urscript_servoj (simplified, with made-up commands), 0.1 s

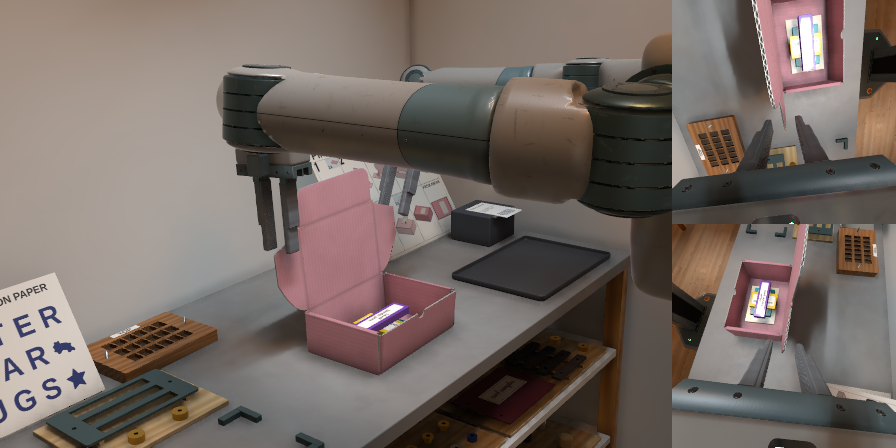R joints 82 31 -81 52 111 -86 -75, 754 -226 190, -11 49 -86, 99 8 -8, 39. L joints 93 15 -97 62 97 -90 -38, 731 97 209, -8 3 -100, -99 -8 8, 40. Torso joints 820. Base. Camera -241 964 646, 66 -69 -30, -73 -69 -4
right: servoj([1.4257, 0.5496, -1.4083, 0.9048, 1.9460, -1.4986, -1.3091])
right: rq_move(176)
left: servoj([1.6174, 0.2536, -1.6866, 1.0828, 1.6974, -1.5711, -0.6702])
left: rq_move(176)
set_torso([0.820])
set_base([0.000, 0.000, 0.0000])

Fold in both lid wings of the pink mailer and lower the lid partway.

right: servoj([1.3862, 0.5454, -1.4044, 0.9325, 1.9276, -1.4544, -1.2964])
left: servoj([1.5847, 0.2608, -1.6905, 1.1071, 1.6729, -1.5397, -0.6522])
set_base([0.000, 0.000, 0.0004])
